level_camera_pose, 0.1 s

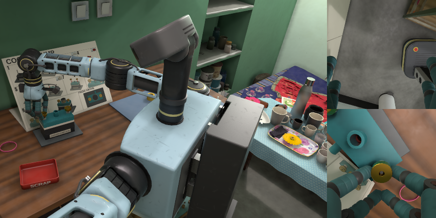R -405 696 957, 1 100 0, 0 0 -100, 19, tips 19 -18 130, 19 18 131, -19 6 130, -19 -6 130. L -400 590 313, 0 100 0, 44 0 90, 112, tips 19 66 131, 19 -66 131, -19 -66 131, -19 66 131. Base. Camera 811, 6 55 84, 99 -11 0
R399674489501600500500500400019t500500500i500500500m500500500r500500500 L400648328500600500544500590112t500500500i500500500m500500500r500500500 B500500500

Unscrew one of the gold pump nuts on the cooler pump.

R399674488500600500527500404005t500509497i500485494m500486493r500514493
